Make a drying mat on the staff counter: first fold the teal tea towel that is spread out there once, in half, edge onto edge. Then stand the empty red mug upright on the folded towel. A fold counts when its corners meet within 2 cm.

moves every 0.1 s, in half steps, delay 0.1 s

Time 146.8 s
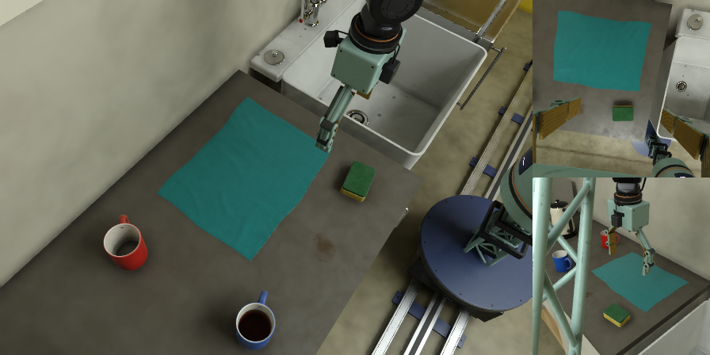C559 R556686400500600500556500583176e646526408

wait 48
B500501500
B500506500
B500516500
B501528500
B501539500
B501549500
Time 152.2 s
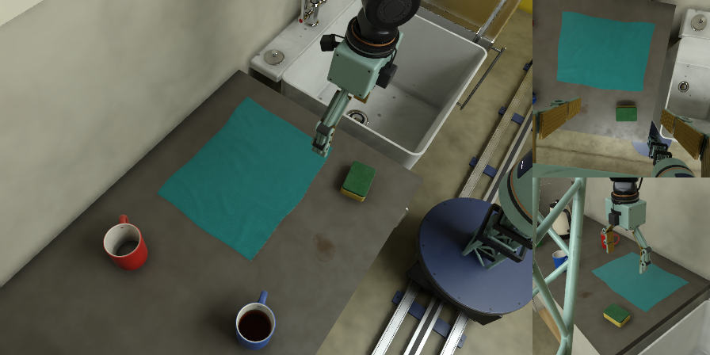C559 R552686396500600500556501583176e642525403

B502556499
B502561499
B501564500
B501565500
B502565500
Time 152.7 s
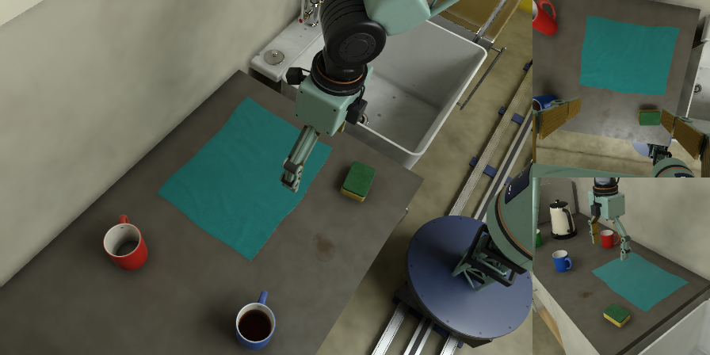C559 R536686373500600500556500583176e626526380

B502562499
B501557500
B501550500
B501541500
B501531499
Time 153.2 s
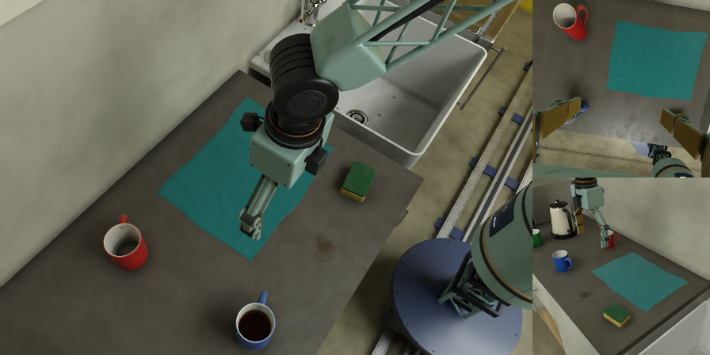C559 R517686347500600500556500583176e607526355

B501520500
B500509500
hold
hold
hold
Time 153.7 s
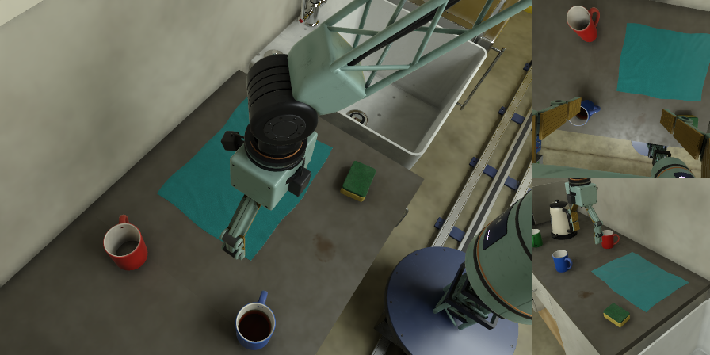C559 R512686340500600500556500583176e602526347

hold
hold
hold
hold
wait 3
R494518500500500500460
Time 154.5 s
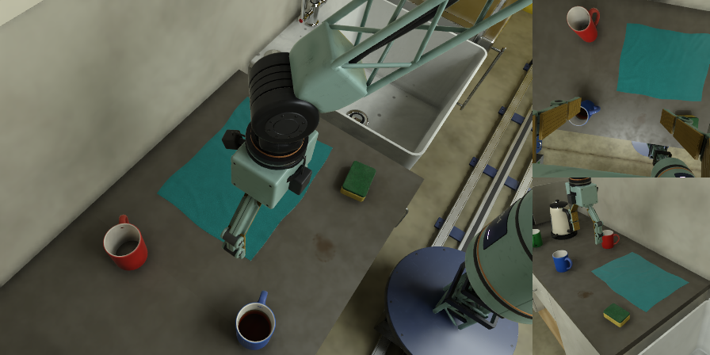C559 R512686340500600500556500583176e602526348

R489540500500500500460
R482566499500502500460
R479580499
R477592498500502503460
R482598499500502503460
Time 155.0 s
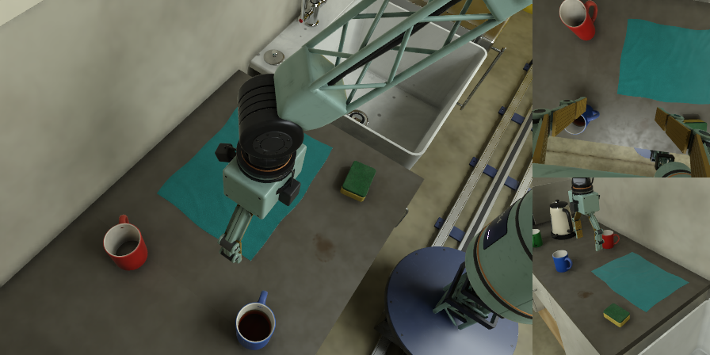C559 R509698340501600500557499582150e593532347

R487594499500500503460
R492586500500500503460
R494566500500500503460
R496546499500500503460
R497522500500500503460
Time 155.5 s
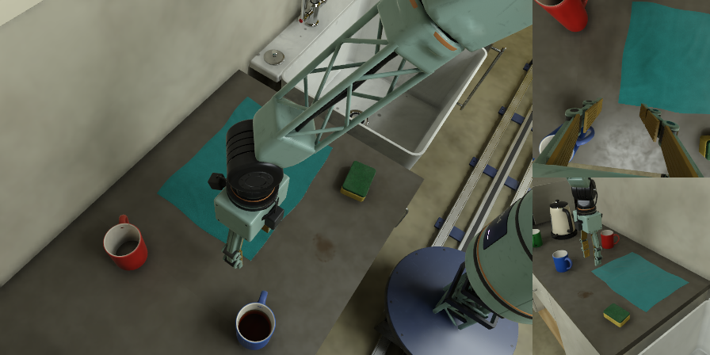C559 R505720340501600500558499582085e579545346

R500506500500500503460
R500498500500500503472
R500500500
hold
hold
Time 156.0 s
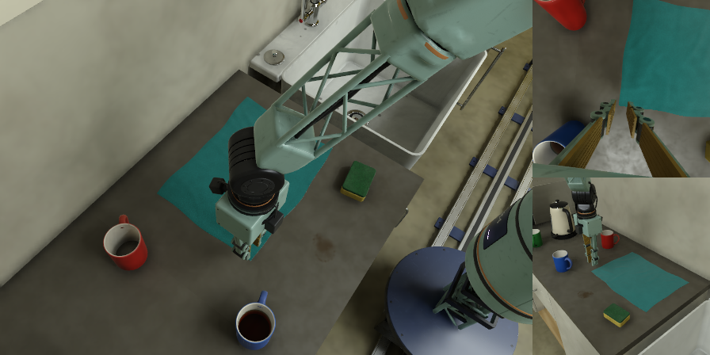C559 R505723340500600500558500582028e578546346

hold
hold
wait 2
R500516500
R500532500
R500548500
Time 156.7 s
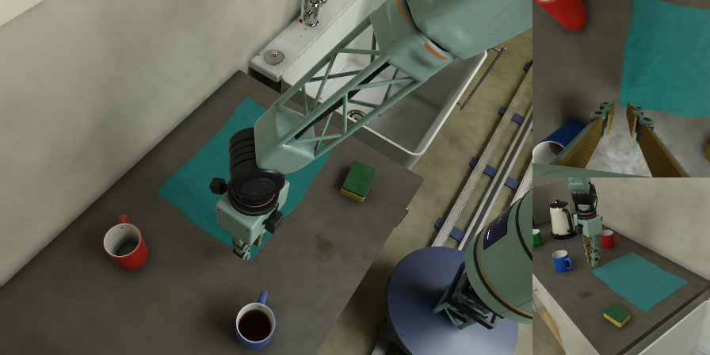C559 R505724340500600500558500582028e577546346

R500550500
R500540500
R500528500
R500518500
R500514500
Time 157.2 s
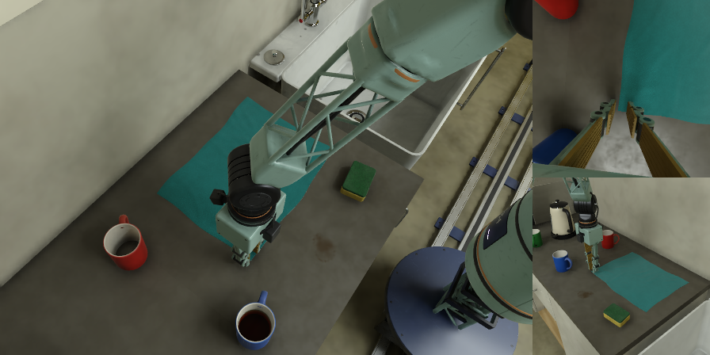C559 R505735340500600500558500582028e571553345

hold
hold
hold
hold
hold
hold
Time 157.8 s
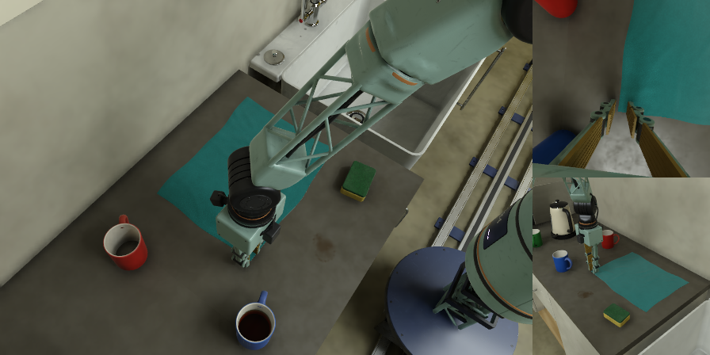C559 R505736340500600501558499582028e571553345

hold
hold
R500508500499500501472
R500510500
hold
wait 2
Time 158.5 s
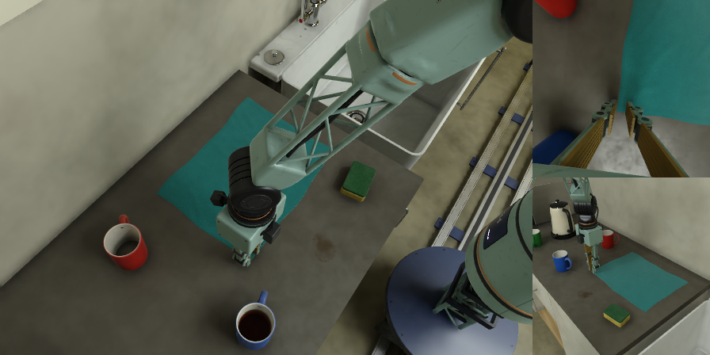C559 R505736340500600501558500582017e571554345

hold
hold
hold
hold
hold
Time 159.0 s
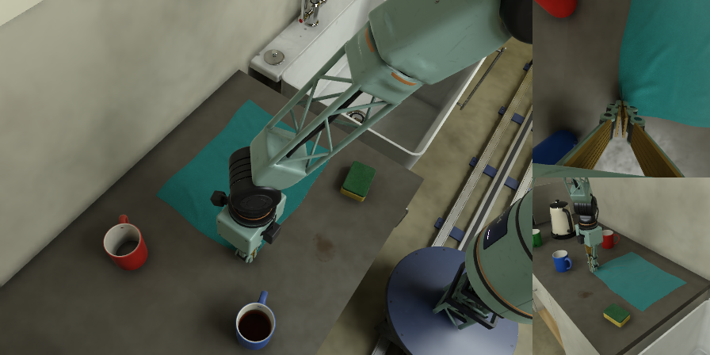C559 R505736340500600500558500582002e571554345

hold
hold
R501496499
R503476503
R507450510
R514426521
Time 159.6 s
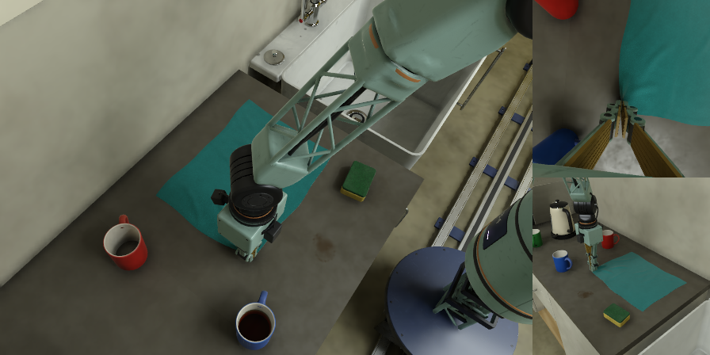C559 R505733340499600500558500582002e572552345

R524420533500500497500
R532420548
R539428558
R545438566
R548448572
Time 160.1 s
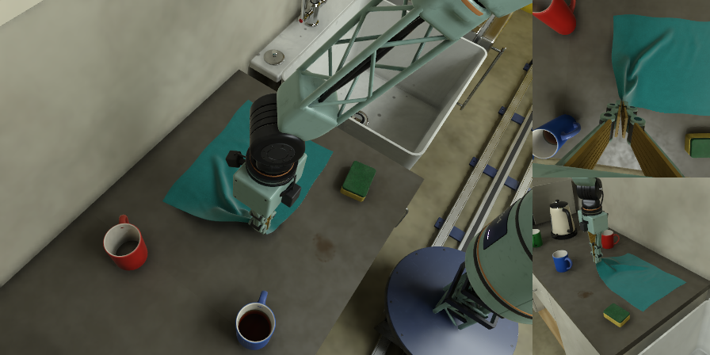C559 R513714351499600500558501582002e586538352

R553458576
R556466581
R556474584
R557482585
R559490584
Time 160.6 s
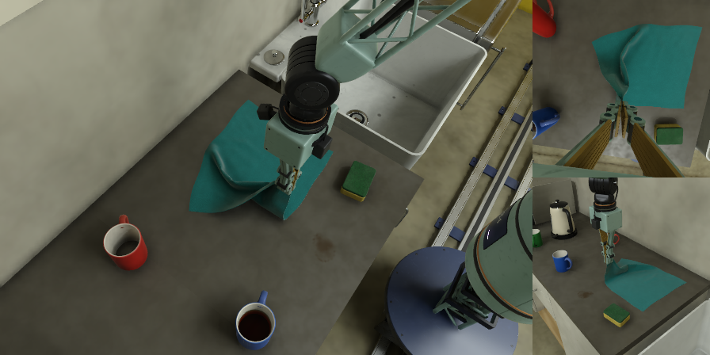C559 R526704372499600499558502582002e599528363

R560496585
R560504585
R557512585
R553520578
R548522569
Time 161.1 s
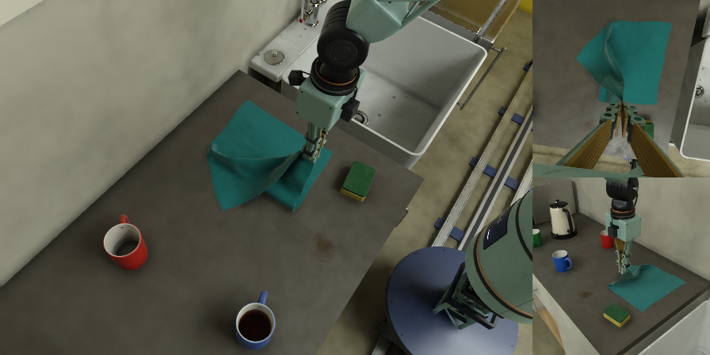C559 R541705393499600499558502582002e607524376

R536520552
R524516536
R511510518
hold
hold
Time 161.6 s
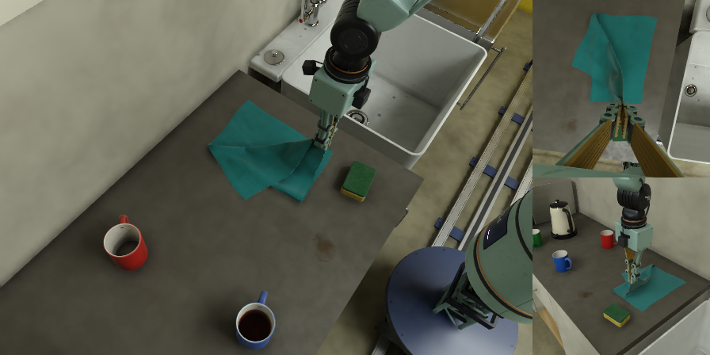C559 R548709403500600499558501582002e609524384

hold
hold
hold
hold
hold
hold
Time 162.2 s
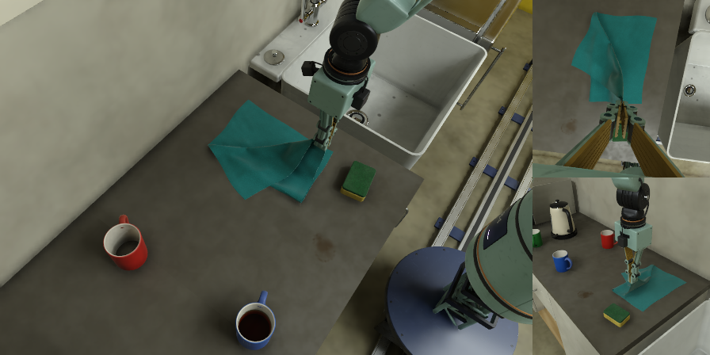C559 R548709403500600500558500582002e608524383

hold
hold
hold
R512510514
R524524527
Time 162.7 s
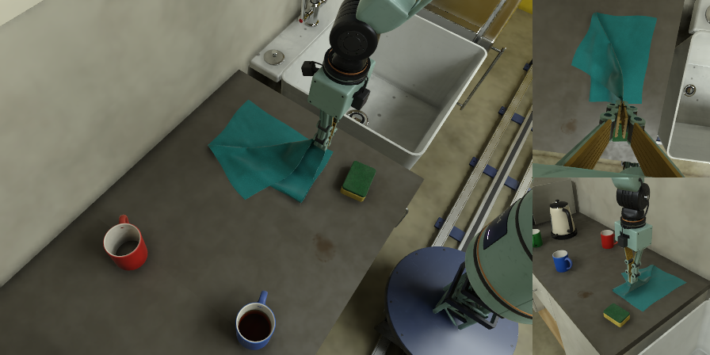C559 R548709403500600500558500582002e608524383

R536542541
R540552545
R539564544
R533570535
R522570526503502500500
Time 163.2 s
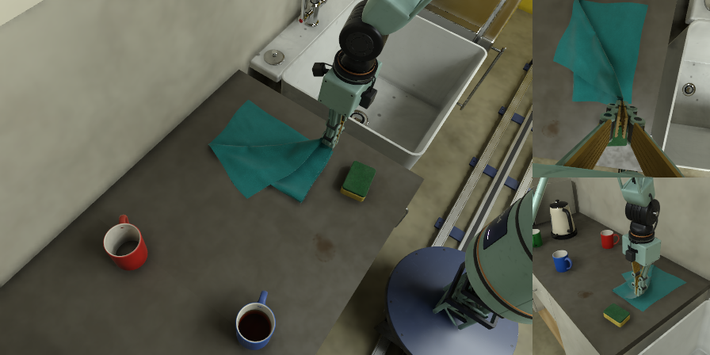C559 R556719413500600499558501582002e605529393

R515562516
R509548508
R504536504
R503518500
hold
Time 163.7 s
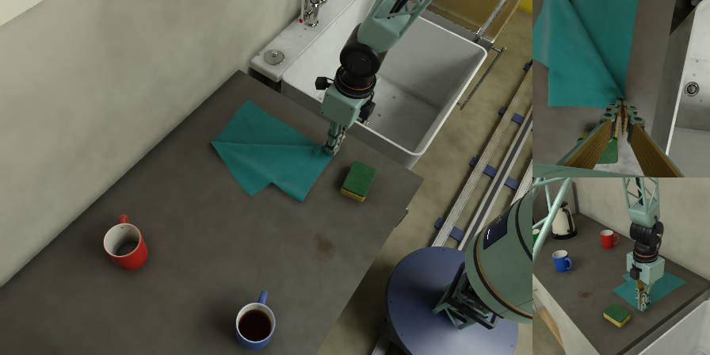C559 R560734417500600500558500581002e596538400

hold
hold
hold
hold
hold
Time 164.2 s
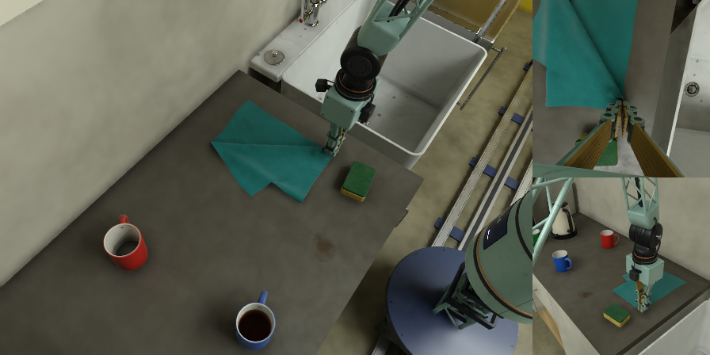C559 R560735417500600500558500581002e595539400

hold
hold
hold
hold
hold
hold
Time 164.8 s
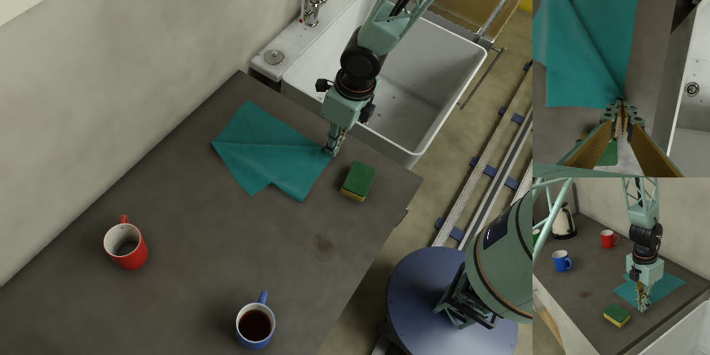C559 R560735417500600500558500581002e595539400

R500498500500500500526
R500496500
R500496500
R499492501
R500476500
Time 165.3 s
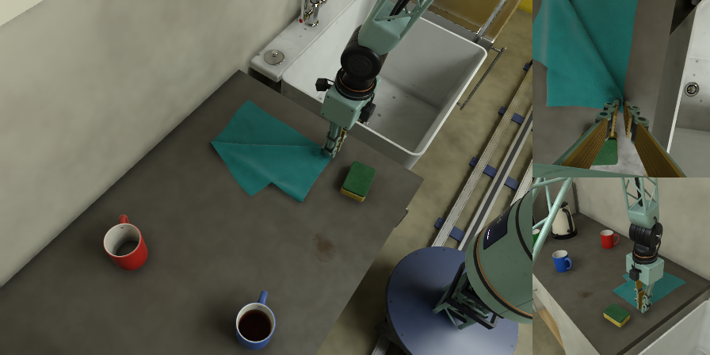C559 R560734417500600500558500581021e596538400

R499454499
R494430495
R486418492500498500500
R478432485499488499500
R471460481499476499500
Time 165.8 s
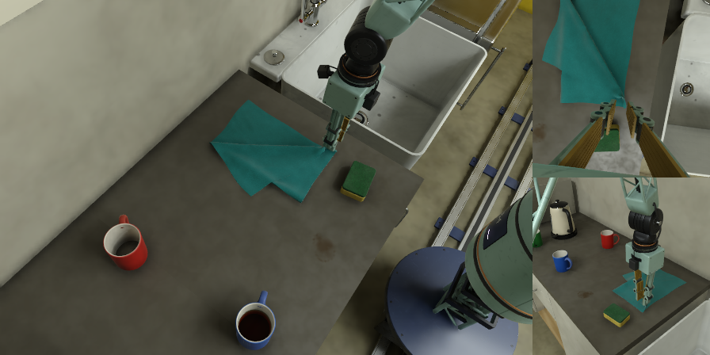C559 R559721416499600500558500581028e605530395

R465486482499466499500
R468494479499462499500
R464498477500462500500
R461502475500462500500
R458502472500462500500
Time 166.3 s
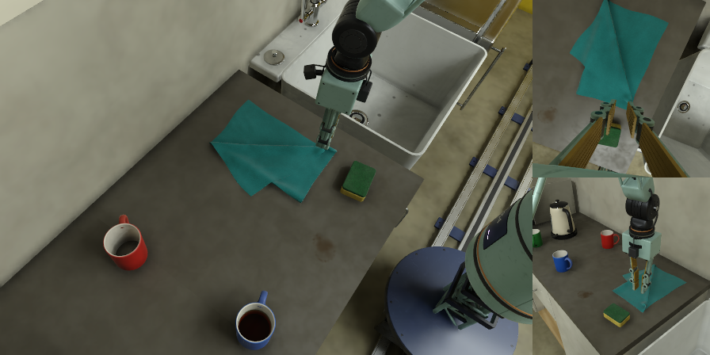C559 R551715411500600500533500594028e605528390

R456500474499462501500
R456500474499462501500
R456500474499462501500
R456502474499462501500
R456502474499462501500
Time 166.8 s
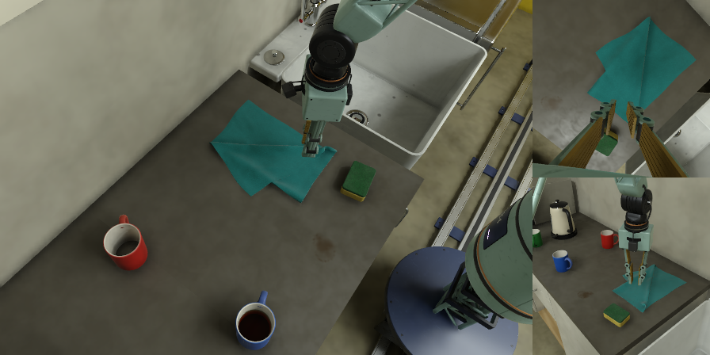C559 R540715404501600500499500600028e599531385

R456500474499462501500
R455502472499462501500
R459502473500462503500
R462502476500462503500
R464502477499462501500
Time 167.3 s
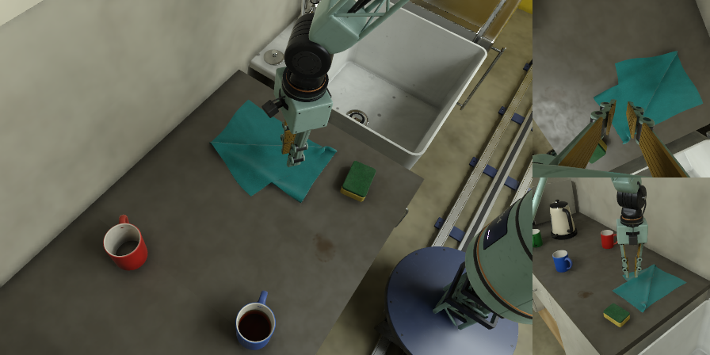C559 R528716397501600500465500594028e593534380

R465502479499464501500
R462506476499466501500
R455510472499472501500
R442522466499484501500
R435532462
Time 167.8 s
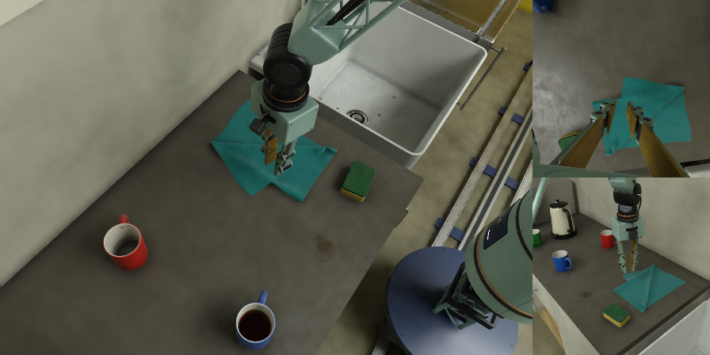C559 R518717391501600500437500578028e588538376

R443532464
R461526475500500503500
R481514485
hold
hold
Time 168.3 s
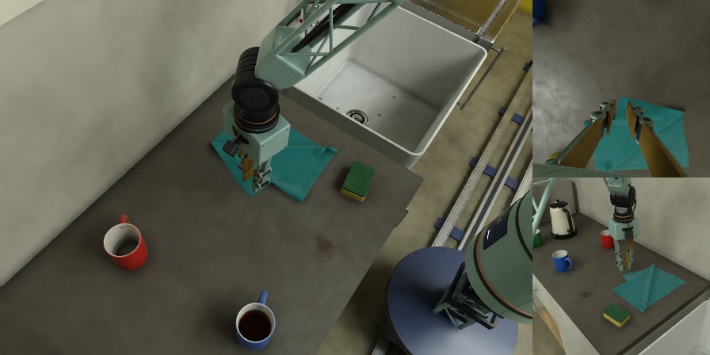C559 R506724383501600500435501576028e578547372

hold
hold
hold
hold
hold
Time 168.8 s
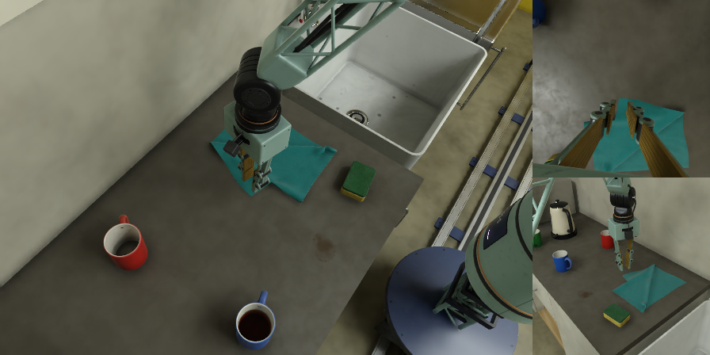C559 R506723383500600500435500576028e579546372

hold
hold
hold
hold
hold
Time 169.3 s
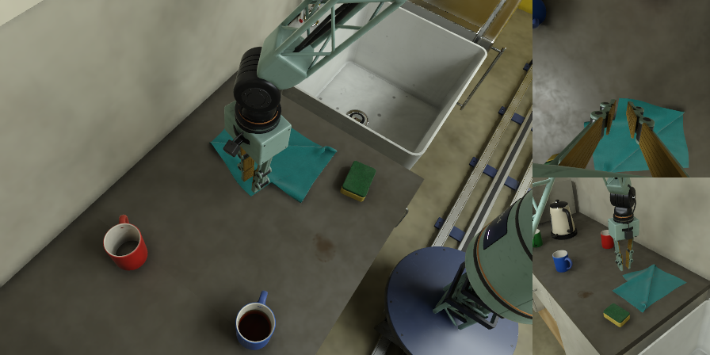C559 R506723383500600500435500576028e579546372

hold
R501516501500496500500
R501532501500490500500
R501548501500488500500
R503548500500488500500
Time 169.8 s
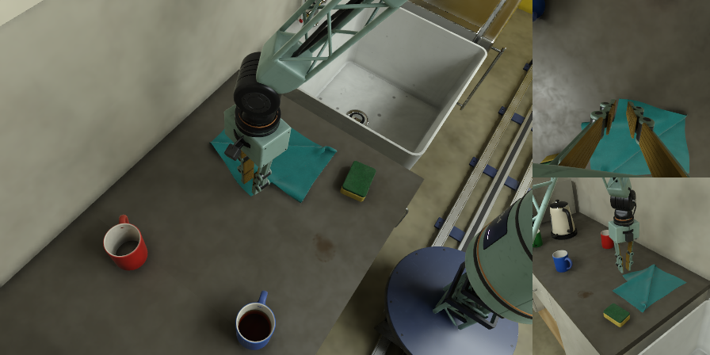C559 R507728383500600500432500573028e577548373

R503540500
R503528500
R500518500
R500512500
R500508500
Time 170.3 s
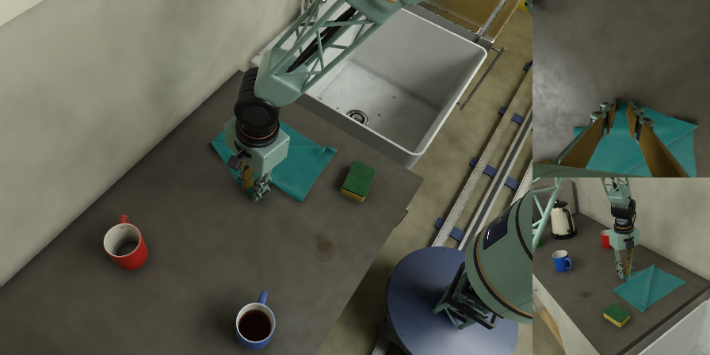C559 R507736383500600500429500571028e572553374

hold
hold
hold
hold
hold
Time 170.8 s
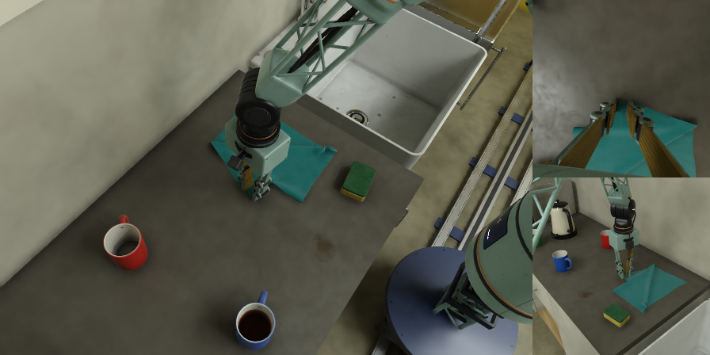C559 R507736383500600500429499571028e572553373

R501508499499500499472
hold
R501510499
hold
hold
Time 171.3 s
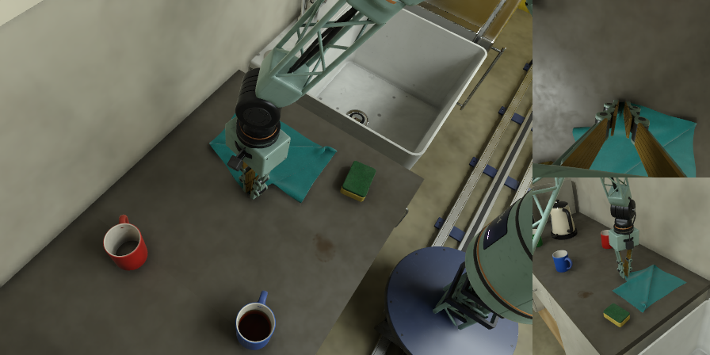C559 R507736383499600500429499571007e572553373

R503502500
R501490501500506500500
R500474503500516500500
R499456510499524501500
R499448518499530501500
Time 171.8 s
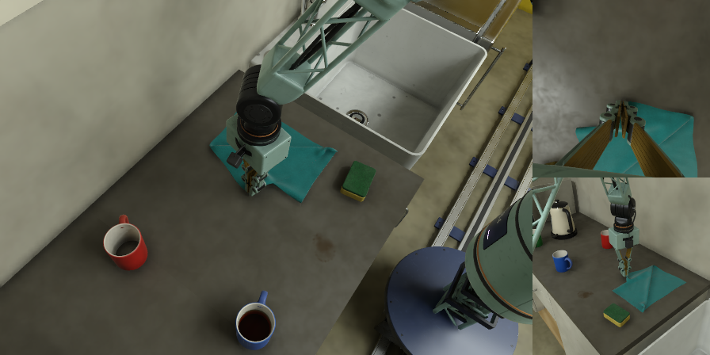C559 R507733384499600500435499576002e573552373

R500444530499534501500
R499444540500536503500
R499448551501536501500
R498452558501536501500
R497460565499536501500
